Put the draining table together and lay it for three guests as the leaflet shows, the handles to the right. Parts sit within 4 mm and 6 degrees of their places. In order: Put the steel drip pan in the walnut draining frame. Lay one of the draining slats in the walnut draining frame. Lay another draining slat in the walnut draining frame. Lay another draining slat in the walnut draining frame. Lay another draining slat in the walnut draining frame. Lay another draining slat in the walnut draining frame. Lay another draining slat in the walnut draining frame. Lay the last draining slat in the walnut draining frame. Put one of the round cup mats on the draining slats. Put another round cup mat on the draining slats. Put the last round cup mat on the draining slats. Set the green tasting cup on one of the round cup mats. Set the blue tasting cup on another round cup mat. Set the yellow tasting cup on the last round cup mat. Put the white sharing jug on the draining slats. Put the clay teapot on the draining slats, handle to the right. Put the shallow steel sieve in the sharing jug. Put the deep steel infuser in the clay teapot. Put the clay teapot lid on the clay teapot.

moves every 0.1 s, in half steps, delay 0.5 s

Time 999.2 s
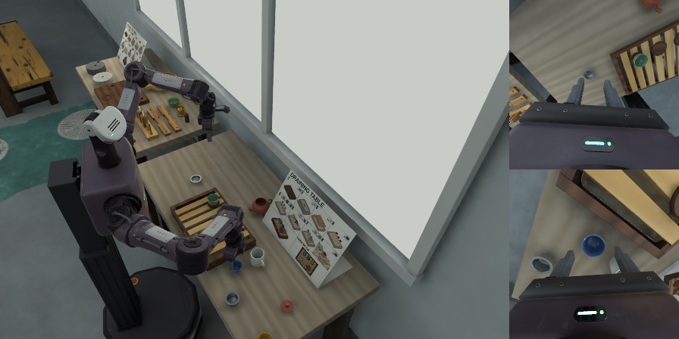C543 R482844476500600500533500595076e457743414 L448785605500600500502500400037e375709618

hold
hold
hold
hold
R499500501
hold
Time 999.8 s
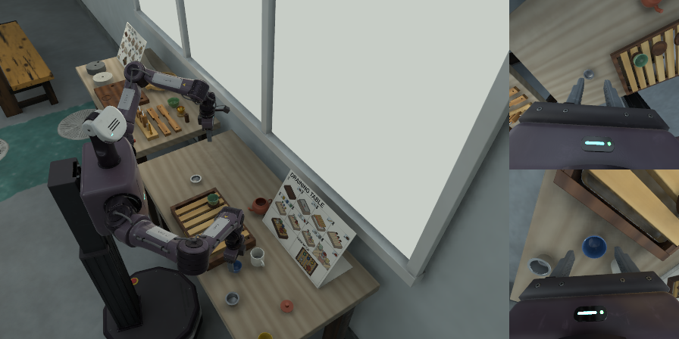C543 R482846475500600500533500595076e457744414 L448785606500600500502500400037e375709618

hold
R499498499
hold
R499500499
R499512499
R499526499
R499534499
R499536499
R499528499
R497518500
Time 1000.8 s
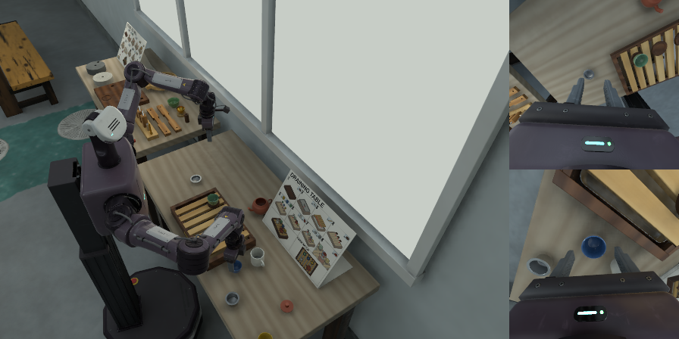C543 R482847476500600500533500595076e457744414 L448785606500600500502500400037e375709618

R496508499
R497504497e500512497
Re500512497
hold
hold
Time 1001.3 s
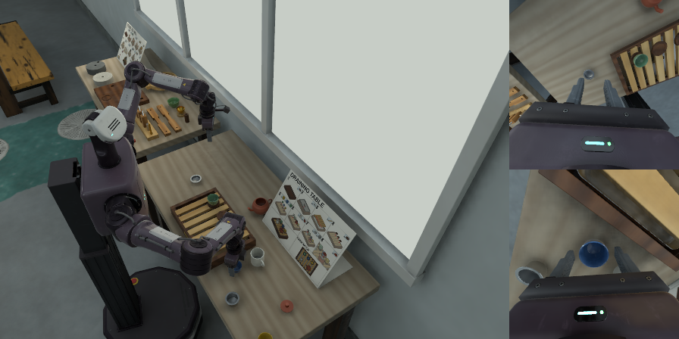C543 R482855475500600500533500595076e459748416 L448785606500600500502500400037e375709618

R499498501500500500472
hold
hold
hold
hold
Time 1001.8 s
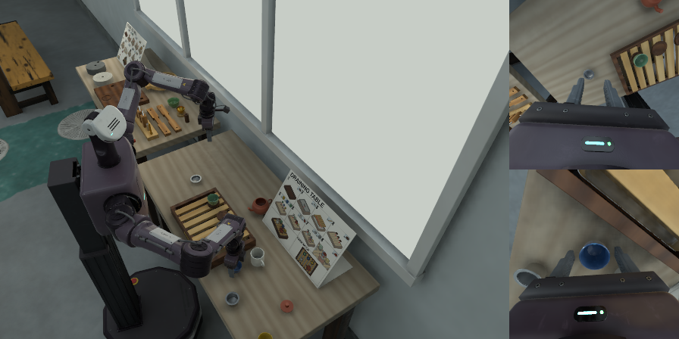C543 R482856475500600500533500595076e458750415 L448785606500600500502500400037e375709618

hold
hold
R499498499500500500494
hold
hold
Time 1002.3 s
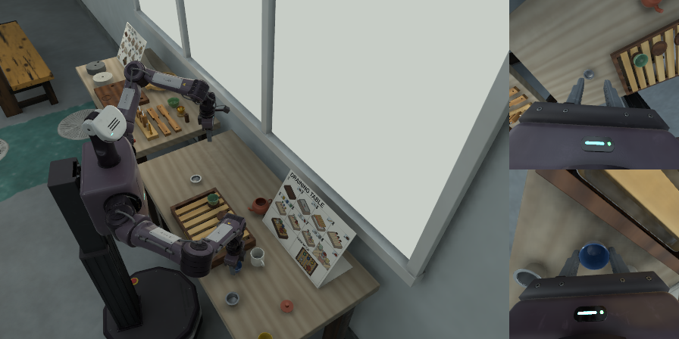C543 R482856475500600500533500595053e459750416 L448785606500600500502500400037e375709618

R497480500
R496456504
R493430517
R487416536
R481420561
R475434582e525458565
R470456597e528452586
R469472604e528474595
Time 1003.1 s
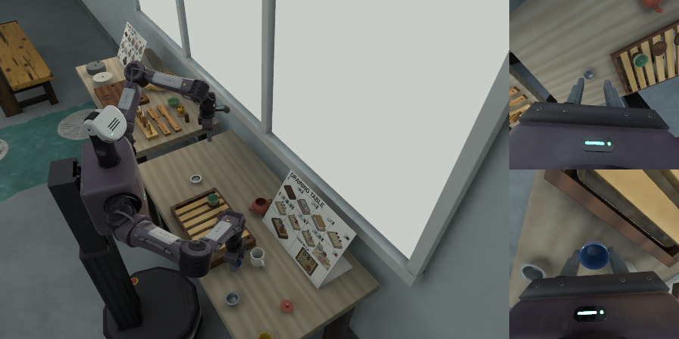C543 R482850476500600500533500594052e458748415 L448785606500600500502500400037e375709618

R468486605e526492598
R468496605e519496602
R468500605e508486609
R469500604e501488605
R473502591e497500591
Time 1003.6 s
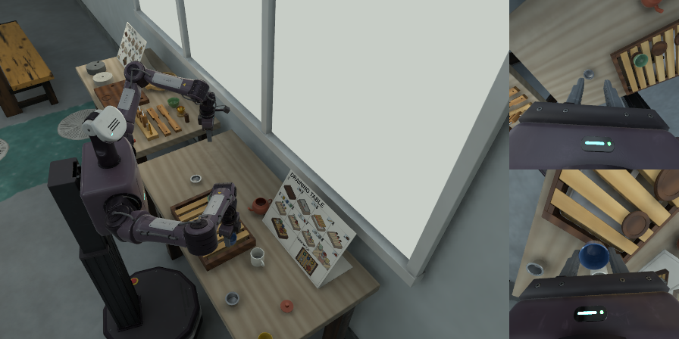C543 R476833497500600500533500595052e462737427 L448785606500600500502500400037e375709618

R478504574
R483506552
R488506532
R494504516
R496504507
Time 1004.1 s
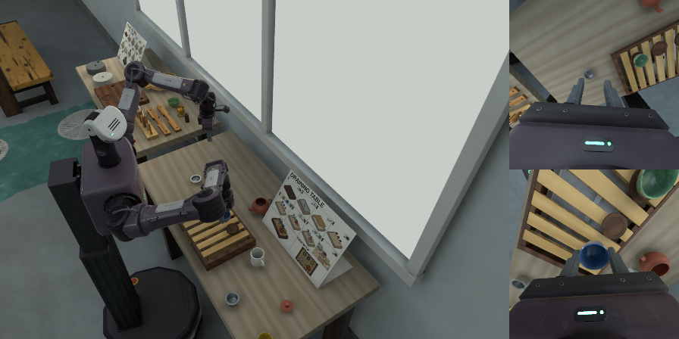C543 R468832526500600500533500595052e466734455 L448785606500600500502500400037e375709618

hold
R499500499
hold
hold
hold
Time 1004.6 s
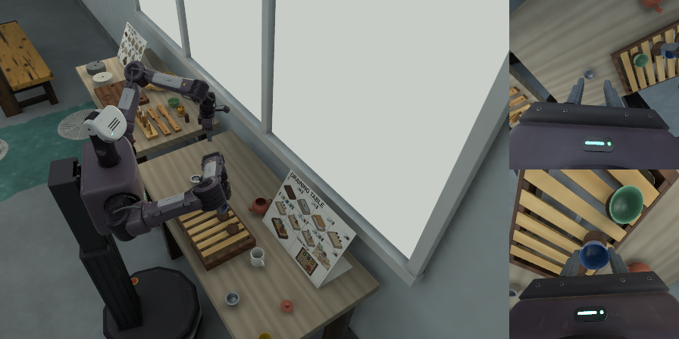C543 R464833538500600500533500594052e464736469 L448785606500600500502500400037e375709618

hold
R498498496
hold
R498498496
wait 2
R500510497
R500520497
R499524499
R499520499
R499514499
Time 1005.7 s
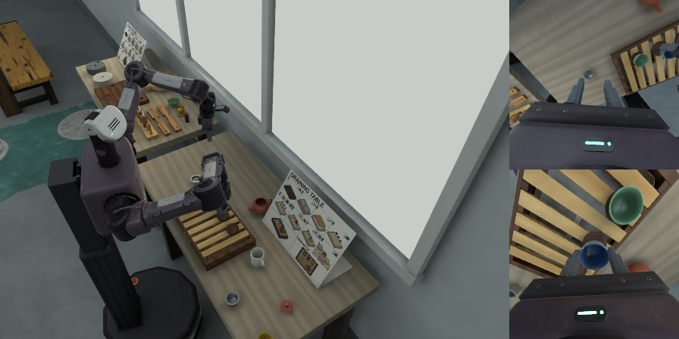C543 R464834538500600500533500595052e464737469 L448785606500600500502500400037e375709618

R499508499
hold
R498500496
hold
hold
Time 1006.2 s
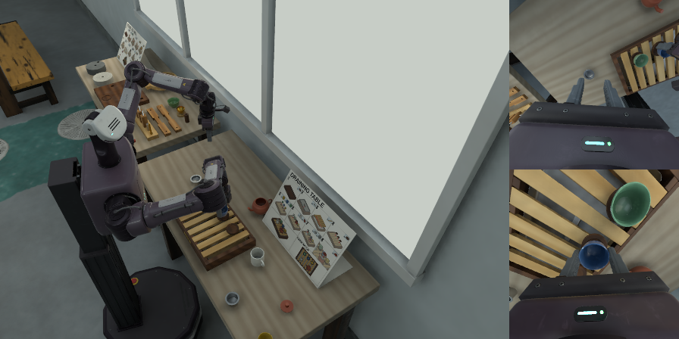C543 R464839538500600500533500595052e465739470 L448785606500600500502500400037e375709618

hold
R499502499
R499506499500500500516
hold
hold
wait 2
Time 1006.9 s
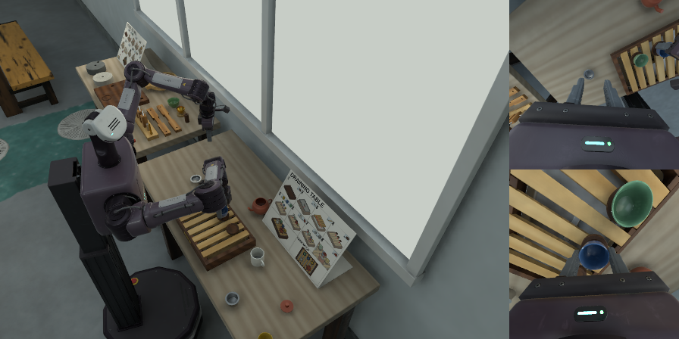C543 R464840538500600500533500595052e465740470 L448785606500600500502500400037e375709618

hold
hold
hold
R498480496
R499462492
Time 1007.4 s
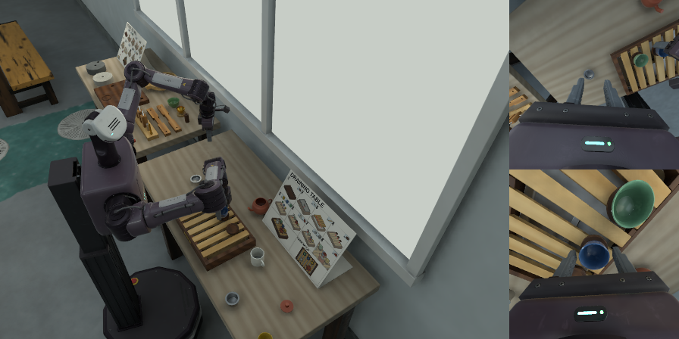C543 R464841538500600500533500595068e465741471 L448785606500600500502500400037e375709618

R506456478501502499500
R512458460501502499508
R522470426500504500500e503476436
R532482400500506500500e502480413
R536490387500506500500
R536494385500506500500
R537498386499506501500
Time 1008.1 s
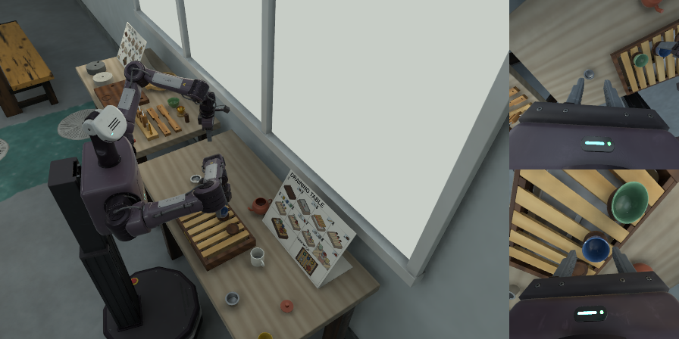C543 R465835536500600500533500594068e465737467 L448785606500600500502500400037e375709618

R536500387499506501500
R536500387500506500500e472500411
R536500385500506500500e465500416
R537498386499506499500e463504421
R537500386499506499500
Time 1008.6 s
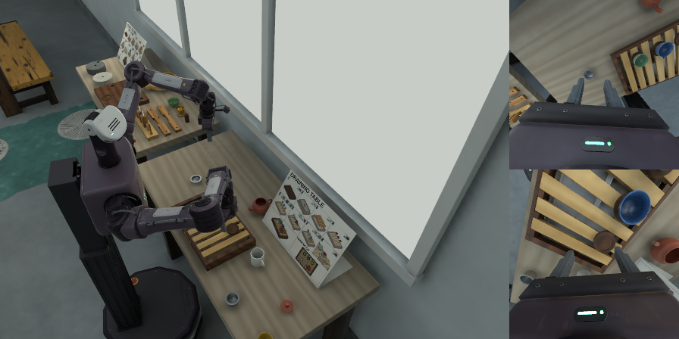C543 R474830510501600501538499593076e465733442 L448785606500600500502500400037e375709618

R537500386500506500500
R536502385499506501500
R536502387499506499500
R537504389499506499500e468508464
R536506387500506500500
